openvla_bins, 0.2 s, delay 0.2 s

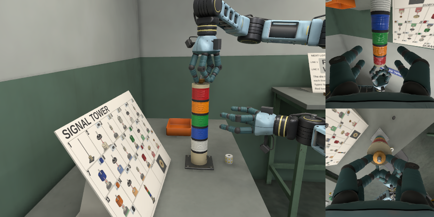R 139 -97 746, 1 97 25, 79 -17 59, 24, tips 19 -20 131, 19 19 131, -19 7 127, -19 -7 127. L 214 29 731, -81 -14 57, -59 22 -78, 74, tips 19 45 131, 19 -45 131, -19 -45 131, -19 45 131. Base. Camera 407, -2 -97 -25

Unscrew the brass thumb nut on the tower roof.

121 128 127 130 215 151 77 128 127 128 128 129 128 128 132 129 128 125 129 128 128 128 128 128 128 169 128 128 128 128 128 128 128 128 128 128 128 128 128 128 128
